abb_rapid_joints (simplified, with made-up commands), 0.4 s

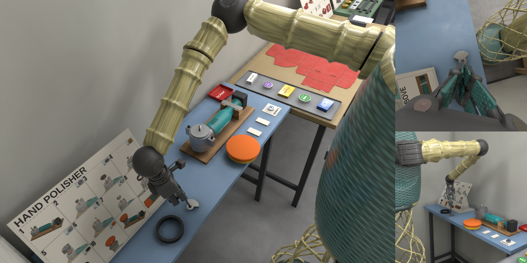R joints 97 0 57 98 104 70 -150, 557 159 94, -14 -24 -96, -87 50 0, 4. Torso joints 806. Base. Camera 162 527 929, 44 -55 -71, -80 -59 -4
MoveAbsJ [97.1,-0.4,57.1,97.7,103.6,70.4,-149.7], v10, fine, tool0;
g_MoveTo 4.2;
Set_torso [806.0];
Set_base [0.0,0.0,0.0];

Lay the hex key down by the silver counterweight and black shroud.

MoveAbsJ [97.1,-0.4,57.1,97.7,103.6,70.4,-149.8], v10, fine, tool0;
g_MoveTo 18.2;
